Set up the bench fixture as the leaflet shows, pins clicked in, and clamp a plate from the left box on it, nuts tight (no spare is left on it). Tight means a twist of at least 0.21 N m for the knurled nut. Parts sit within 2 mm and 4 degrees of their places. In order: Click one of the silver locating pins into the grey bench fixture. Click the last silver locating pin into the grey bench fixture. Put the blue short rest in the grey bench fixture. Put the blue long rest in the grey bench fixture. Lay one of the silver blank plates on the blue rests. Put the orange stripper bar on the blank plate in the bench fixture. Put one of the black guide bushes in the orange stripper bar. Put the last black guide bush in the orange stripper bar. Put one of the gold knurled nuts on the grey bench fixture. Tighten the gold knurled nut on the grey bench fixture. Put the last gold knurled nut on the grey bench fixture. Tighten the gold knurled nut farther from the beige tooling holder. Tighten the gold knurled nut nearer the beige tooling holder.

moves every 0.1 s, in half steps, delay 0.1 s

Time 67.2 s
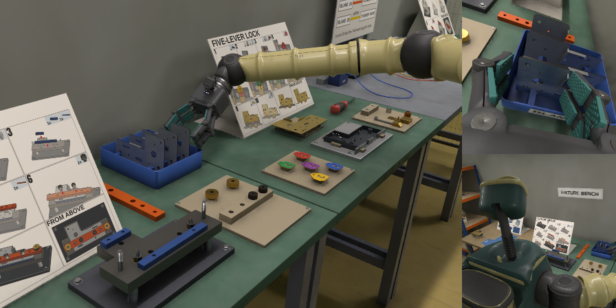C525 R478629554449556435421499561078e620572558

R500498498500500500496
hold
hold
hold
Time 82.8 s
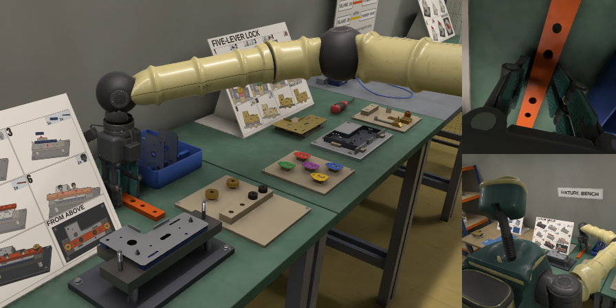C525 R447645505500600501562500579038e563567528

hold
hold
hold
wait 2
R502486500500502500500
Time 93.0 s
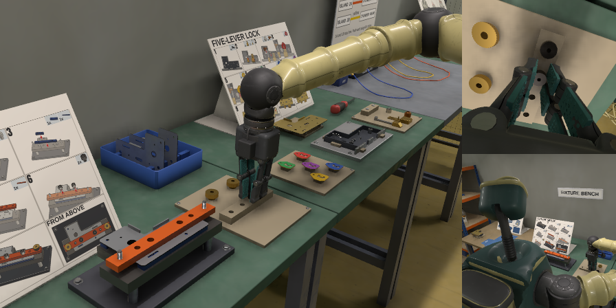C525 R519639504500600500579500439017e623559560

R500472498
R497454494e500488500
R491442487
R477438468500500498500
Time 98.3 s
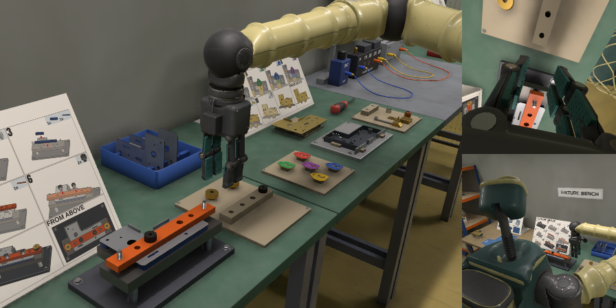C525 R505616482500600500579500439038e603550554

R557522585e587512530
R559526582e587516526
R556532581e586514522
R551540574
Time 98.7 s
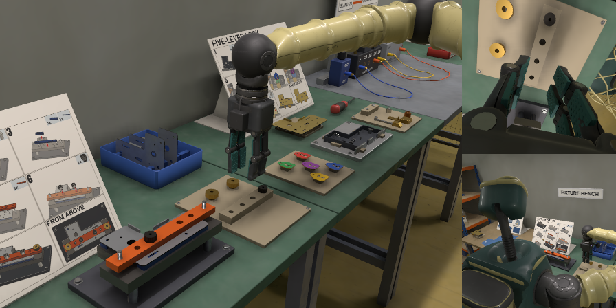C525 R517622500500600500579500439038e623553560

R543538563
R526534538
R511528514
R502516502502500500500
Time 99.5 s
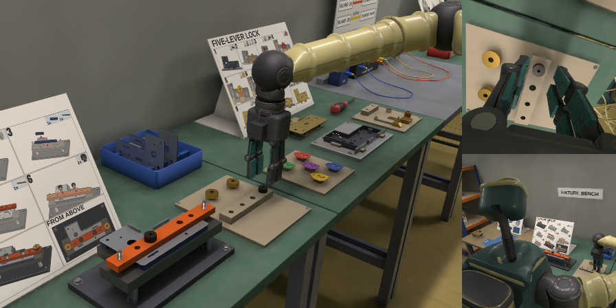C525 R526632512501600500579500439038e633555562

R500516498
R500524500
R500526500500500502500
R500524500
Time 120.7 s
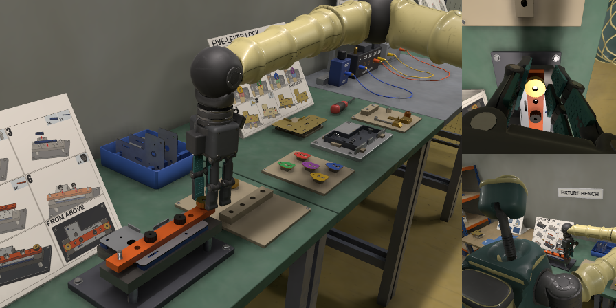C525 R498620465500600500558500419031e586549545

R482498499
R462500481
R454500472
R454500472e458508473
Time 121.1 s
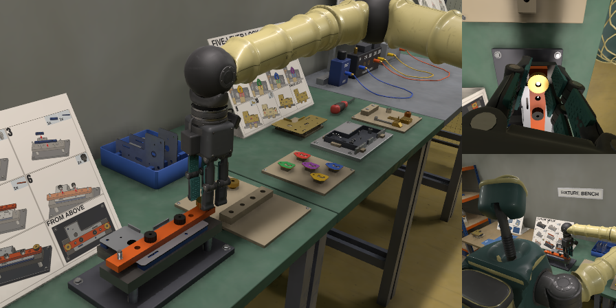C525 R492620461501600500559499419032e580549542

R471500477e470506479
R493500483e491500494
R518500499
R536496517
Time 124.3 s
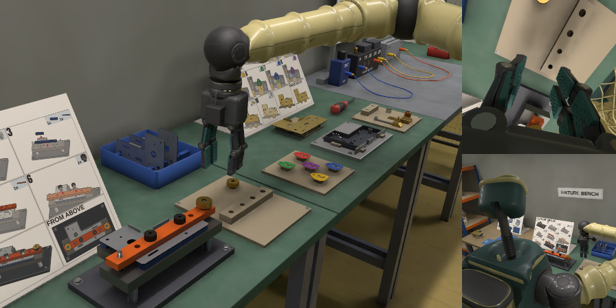C525 R503618498501600500592500460046e607550555

R523538587500466500500
R521538586500464502500
R521544577502466502500
R517544566502472500500e534522510
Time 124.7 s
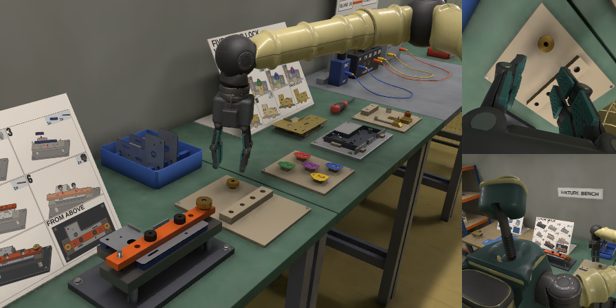C525 R507627517500600500599500486046e619554559

R510540541500480500500
R503530514500490500500
R500514502
hold
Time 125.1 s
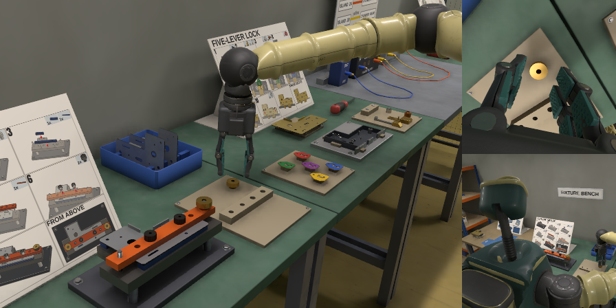C525 R509634523500600500600500495046e621557560

hold
R500508498500500500496
R500518498
R500526498
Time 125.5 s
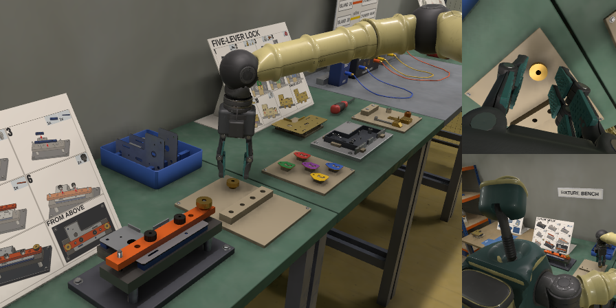C525 R509636523500600500600500495042e621558560

R500526498500500502500
R498524498
R500518500
R500510500
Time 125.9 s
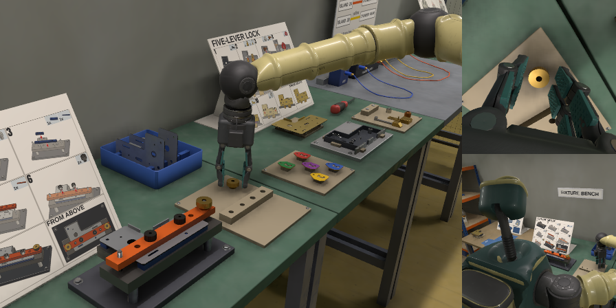C525 R509641523500600500600500495042e621560559

hold
hold
R500500498500500500496
hold
hold
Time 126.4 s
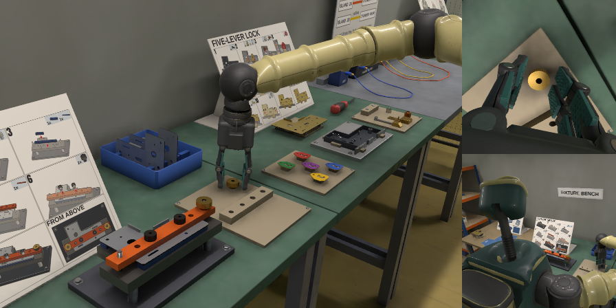C525 R509642523500600500600500495038e621560559

hold
R500498498500500500462
hold
hold
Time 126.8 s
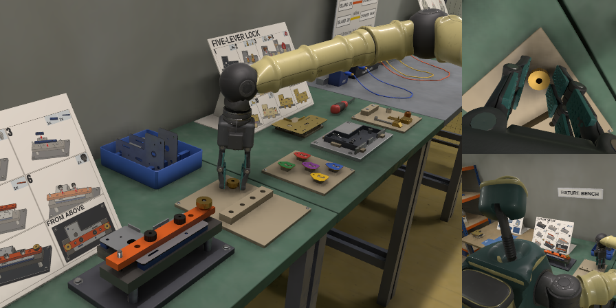C525 R509642523500600500600500495027e620560559

hold
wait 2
R500486498500498500500
R496470491500496500500
R486454468500488500500e481484496
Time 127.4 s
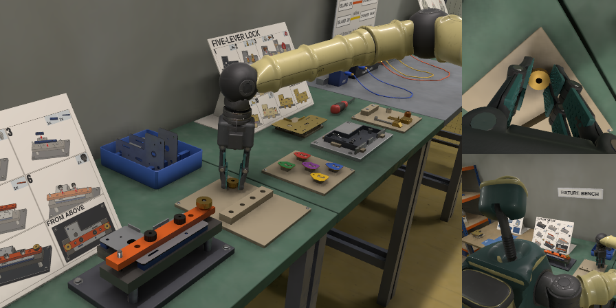C525 R509640522500600500600501496027e620559559

R475444444500480500500e464482491
R463442426502478500500e446480486
R459448414502476498500e435478480
R458456408500474498500e428484475
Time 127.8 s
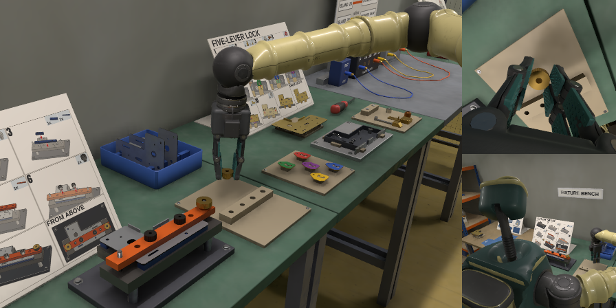C525 R502628509500600501599500511027e609554556

R458460406500474500500
R458464406500476500500
R457468404498476500500
R455470403498474500500e425486461
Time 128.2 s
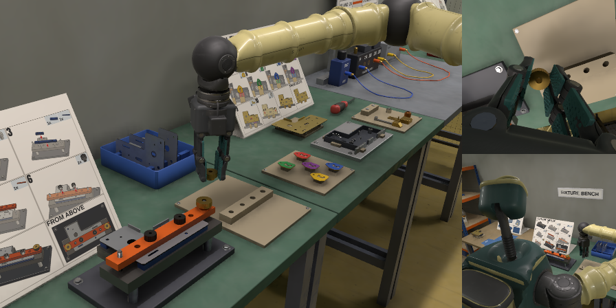C525 R493620489500600501596500529027e593550549

R455472403500474500500e423492458
R455474403500474500500e421492452
R455478403500476502500e423486448
R456484400500476502500e427494447
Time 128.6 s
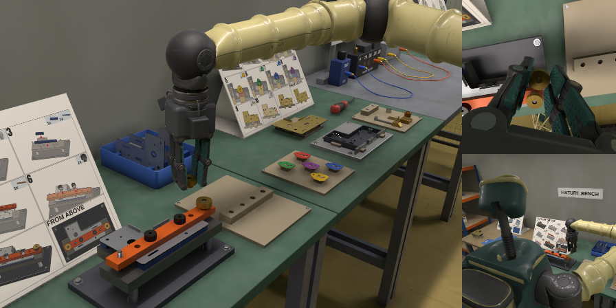C525 R483615468500600501588499548027e576548539

R453480403500474502500e423492439
R454486401500474500500e424496435
R454490399498476500500e428496432
R454494401498476500500e432502432
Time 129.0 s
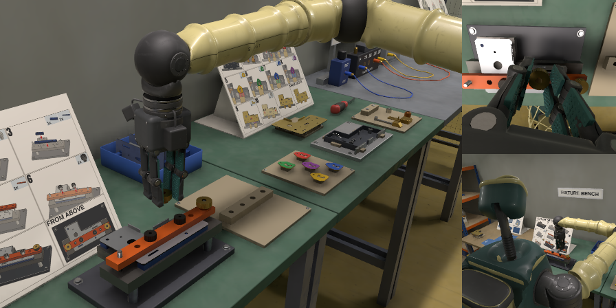C525 R473611446500600501577499563027e559547525

R457498402500474502500
R460506410500476502500
R467516423500480502500
R479522453498488502500
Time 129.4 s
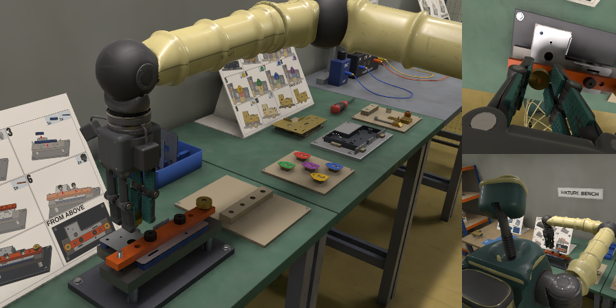C525 R464612426500600501564499576027e546547509

R490522480498494500500
R499512496
hold
hold
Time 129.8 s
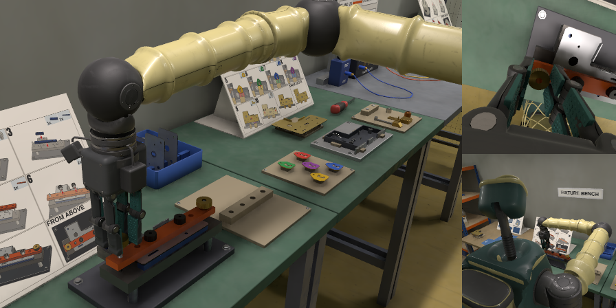C525 R462615421500600500561500579027e545549507

R500500500
R498504502
R498508502498500500500
R500508502
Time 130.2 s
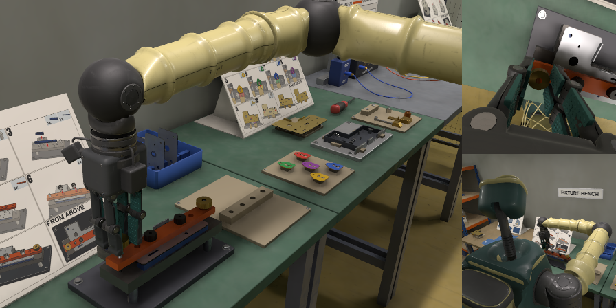C525 R462616421500600500561500579027e545550508

R500508500
R500508500
R500512500
R500516500
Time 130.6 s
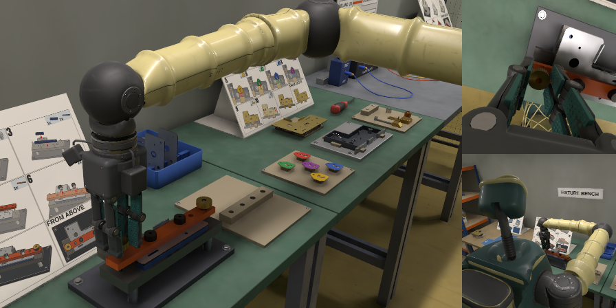C525 R462617421500600499561501579027e545550508

R500500500
hold
hold
hold
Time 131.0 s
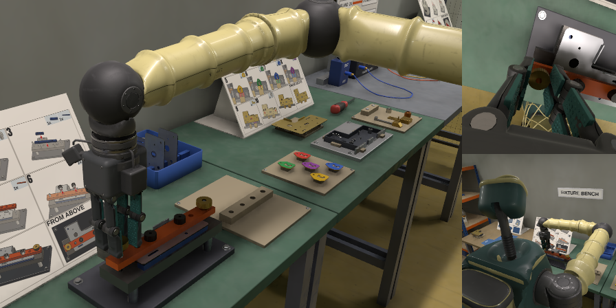C525 R461617422500600499561501579026e545550508

hold
hold
R500496500
R500494500
R500490498
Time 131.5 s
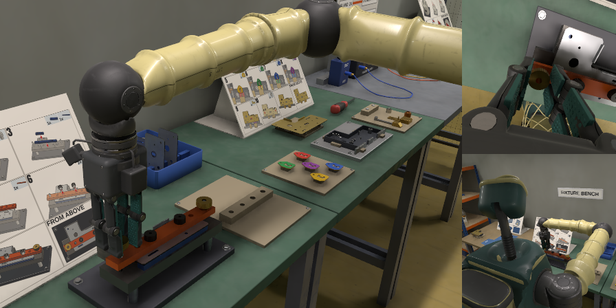C525 R462616422500600499561501579026e545550508

R500490498
hold
hold
hold
R500502500
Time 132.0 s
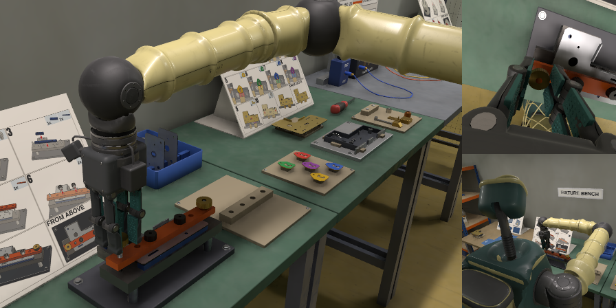C525 R461615421500600499561501579026e545549508

R500506500
R502510500
R502510500
R500510500
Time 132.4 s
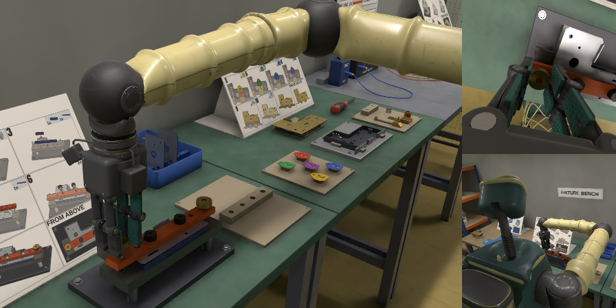C525 R462617421500600499561501579026e545550508

R500512500
R500516500
R498500500
hold
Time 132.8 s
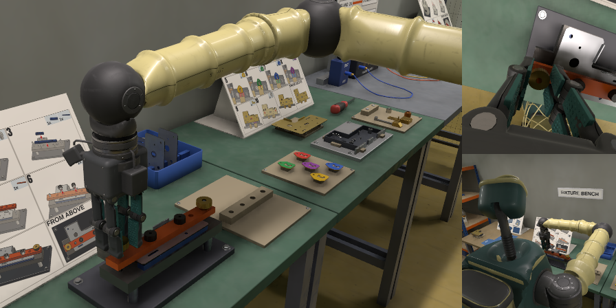C525 R462617421500600499561501579026e545550508

hold
hold
hold
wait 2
R502502500
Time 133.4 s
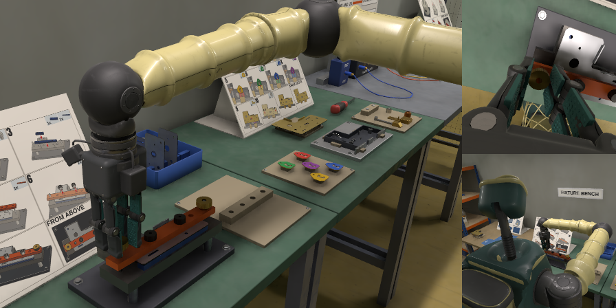C525 R461617421500600499561501579026e545550508

R502504500
R502506500
R500506500500500500500
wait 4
R502506502
R502506500
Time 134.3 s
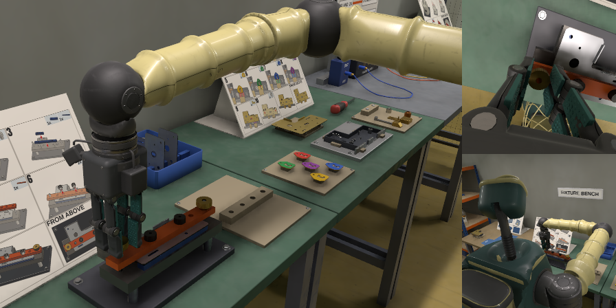C525 R461617421499600499561501579026e545550508

R502506498
hold
R499506496
hold
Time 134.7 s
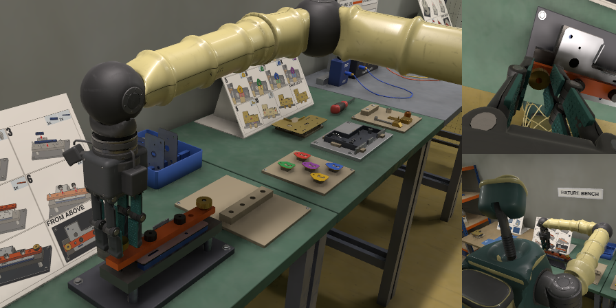C525 R462617421499600499561501579026e545550508

R498506498
hold
R496506501
R496506503
R499506504
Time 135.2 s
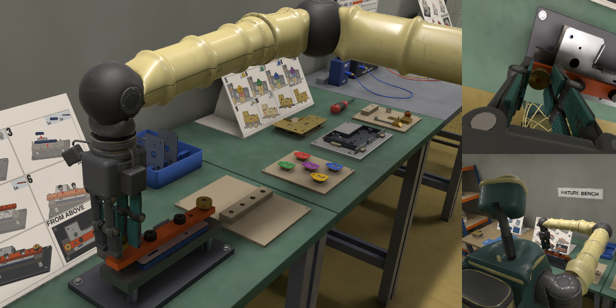C525 R461617421500600499561501579026e545550508

hold
R501506506
hold
R503508504
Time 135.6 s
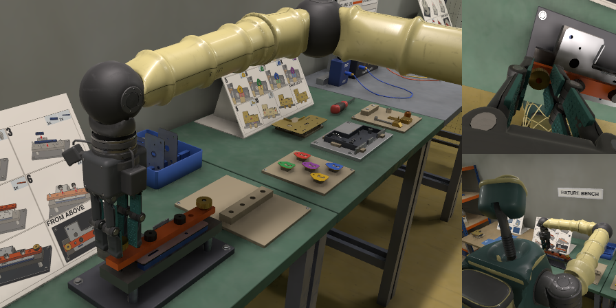C525 R461617422499600499561501579026e545550508

R504506501
hold
R506506497
hold
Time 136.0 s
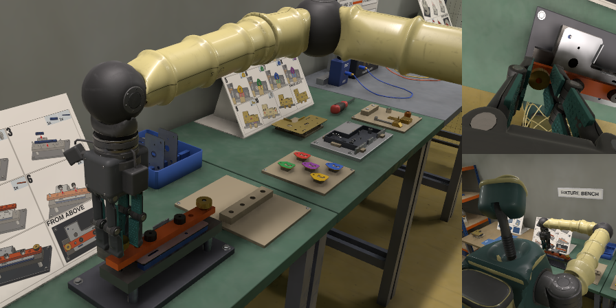C525 R462617422499600499561501579026e545550509

R501506496
R499506494
R497506494
R497506494
